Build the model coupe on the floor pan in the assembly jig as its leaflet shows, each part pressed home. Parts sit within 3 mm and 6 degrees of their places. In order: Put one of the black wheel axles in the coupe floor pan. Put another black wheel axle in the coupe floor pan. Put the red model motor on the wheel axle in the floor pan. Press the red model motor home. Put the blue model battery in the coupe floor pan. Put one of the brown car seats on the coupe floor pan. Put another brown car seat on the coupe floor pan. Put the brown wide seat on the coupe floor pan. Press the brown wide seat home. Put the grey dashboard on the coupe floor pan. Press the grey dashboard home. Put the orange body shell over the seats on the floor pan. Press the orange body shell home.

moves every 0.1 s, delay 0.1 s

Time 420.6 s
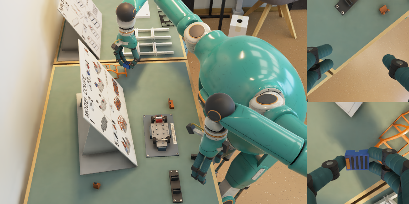C542 R475726558499600500413499549028t500476645i512522647m488522647e502674630 L539707412500600500565500576069t500544645i512457646m488457646e605671382

R524500436500454499500e442515444
R524500436500455499500e447514434
R524500435499455500500
R525500436499454500500
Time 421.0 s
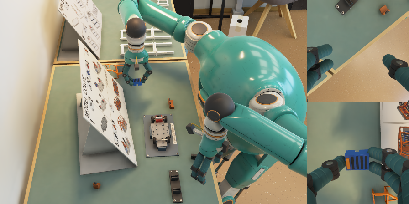C542 R486726529500600500402500480028t500476645i512522647m488522647e477680606 L539707412500600500565500576069t500544645i512457646m488457646e605671382

R525499436499454500500
R525500436500455500500e488495423
R525500436500455500500e497491427
R525500436499454500500e504496429
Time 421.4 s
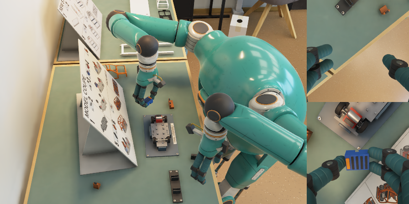C542 R497725501500600500438500421028t500476645i512522647m488522647e465683571 L539707412500600500565500576069t500544645i512457646m488457646e605671382

R524500438499455499500e510492437
R521501443499459500500e515492443
R515509458499470500500e512503459
R509518475499482500500
